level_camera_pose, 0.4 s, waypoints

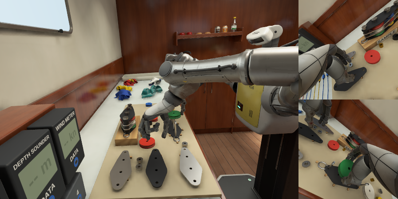R 100 336 767, 0 100 0, -100 0 0, 61, tips 12 13 134, 26 88 135, 7 92 135, -11 47 60. L 4 334 570, 0 100 0, 100 0 -1, 42, tips 14 -22 134, 26 -80 136, 7 -80 136, -11 -44 72. Base. Camera 1269, -2 32 95, 100 6 0
R525584442500600500400500500061t500500500i500500500m500500500r500500500 L501583392500600500600500499042t500500500i500500500m500500500r500500500 B500500500

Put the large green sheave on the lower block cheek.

R525586442500600500400500500046t500522497i498489499m500488499r500499500 L501583393500600500600500499042t500501500i500500499m500500499r500500499
